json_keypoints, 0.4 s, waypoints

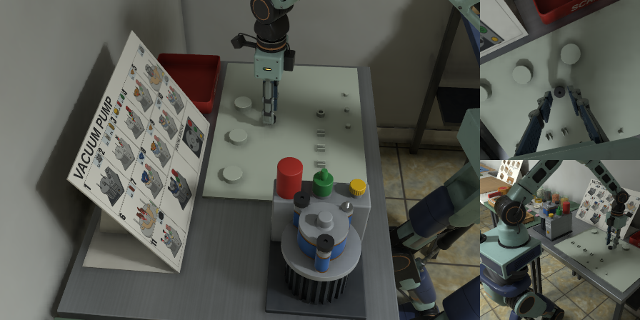R 468 -293 50, -1 1 -100, -31 -95 0, 39. Base. Camera 602 641 873, -4 -68 -73, -100 9 -2
{"arm": {"points": [468.2, -293.9, 169.6, 476.6, -264.9, 49.7, 458.5, -321.5, 49.5]}, "base": [0.0, 0.0, 0.000]}

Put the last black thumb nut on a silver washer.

{"arm": {"points": [467.7, -293.3, 153.6, 477.0, -265.1, 33.6, 458.0, -321.4, 33.6]}, "base": [0.4, 0.0, 0.000]}
